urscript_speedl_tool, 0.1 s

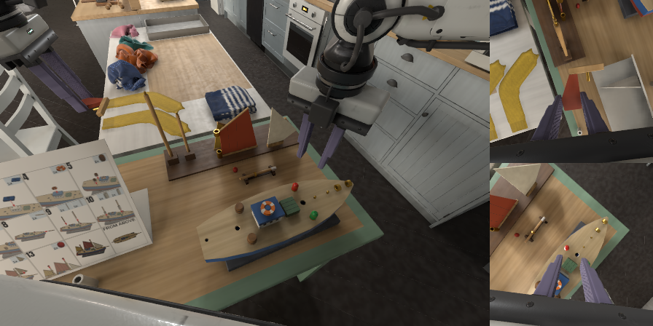R 140 314 276, 5 100 7, 79 0 -62, 36. L -402 292 437, 18 98 4, 18 1 -98, 36. Base. Head 9 51. Camera 572, 0 77 63, 100 0 0

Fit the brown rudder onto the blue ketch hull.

speedl(in_tool([0.001, 0.000, -0.009, -0.01, 0.00, 0.09]), a=5) # right
rq_move(175) # right
speedl(in_tool([0.169, 0.055, -0.049, 0.10, 0.46, -0.24]), a=5) # left
rq_move(190) # left
set_base([0.000, 0.000, 0.00])
set_head([0.00, 0.00])
